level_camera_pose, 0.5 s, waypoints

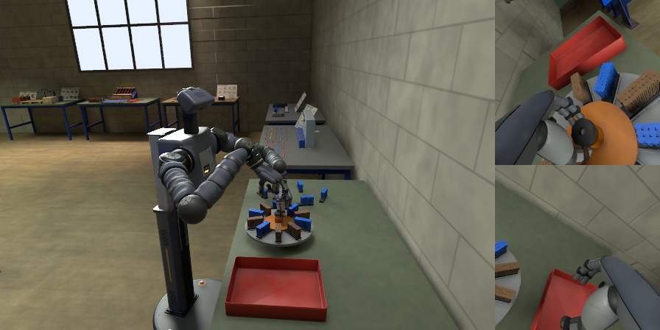R 83 521 1109, 0 100 0, 95 0 -32, 59, tips 15 10 124, 23 84 126, 6 84 125, -10 40 66, -21 39 60. L 133 714 1338, 0 100 0, -7 0 100, 37, tips 14 -19 125, 24 -72 126, 7 -69 126, -10 -40 66, -21 -39 59. Base. Camera 1645, -1 33 94, 100 3 0
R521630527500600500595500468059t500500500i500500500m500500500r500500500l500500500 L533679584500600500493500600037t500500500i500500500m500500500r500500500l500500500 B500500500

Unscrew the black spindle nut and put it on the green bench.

R521630527500600500595500468060r500500499l500500499 L533679585500600500464500593017t505459484i497524493m499518492r500500495l501499496
